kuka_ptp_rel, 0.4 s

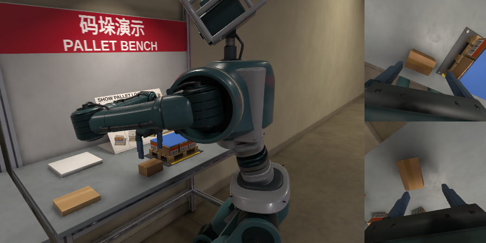R joints 83 110 -94 91 93 -79 -69, 237 -640 75, 0 1 -100, -76 64 1, 81. L joints 81 10 -88 105 81 -93 -95, 348 -38 87, 0 0 -100, -17 -99 0, 109. Torso joints 376. Base. Camera -110 750 444, 36 -90 -26, -93 -36 -4

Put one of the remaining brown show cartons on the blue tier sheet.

R: PTP_REL {A1 -0.61, A2 -2.53, A3 -0.20, A4 -10.66, A5 1.96, A6 0.53, A7 -6.68}
L: PTP_REL {A1 -0.73, A2 2.43, A3 -1.39, A4 2.44, A5 -1.27, A6 1.42, A7 -9.62}
